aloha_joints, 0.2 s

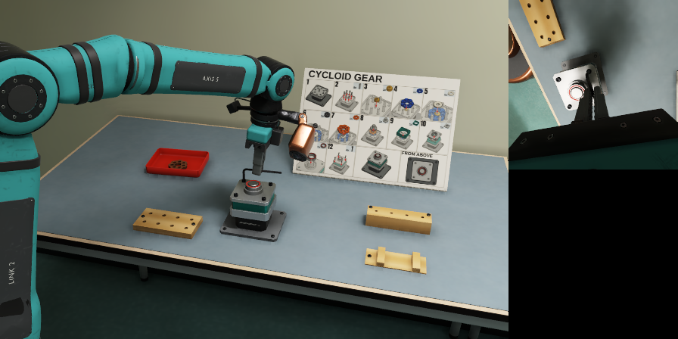R joints 39 8 99 4 78 59, 576 -397 137, -3 12 -99, 99 -15 -5, 6. Camera -499 -557 749, 86 14 -49, 15 -99 -1
[0.682, 0.146, 1.722, 0.077, 1.370, 1.024, 0.05]

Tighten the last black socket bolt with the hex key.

[0.689, 0.138, 1.735, 0.082, 1.369, 1.130, 0.00]
